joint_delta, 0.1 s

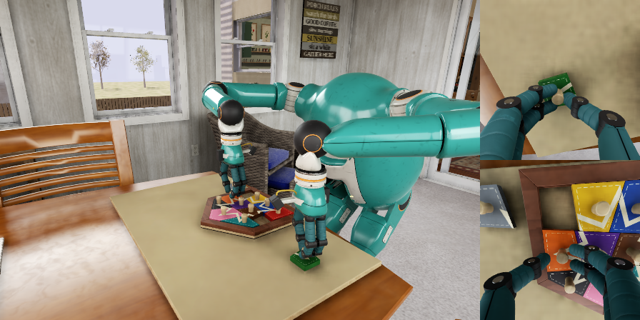R joints 115 48 -80 98 93 -85 -14, 507 -53 56, 0 0 -100, 1 100 0, 25, tips 0 -21 145, 12 20 146, -12 20 146. L joints 100 76 -70 101 -88 85 -61, 528 272 45, -1 0 -100, -34 -94 0, 6, tips 0 12 146, 12 -12 147, -12 -10 146. Torso joints 358. Base. Camera 942 640 403, -53 -79 -29, -83 56 0

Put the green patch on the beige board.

R499500500499498501499501t500500500i500500500m500500500 L498499499499498497500494t500496499i500504499m500502499 B500500500
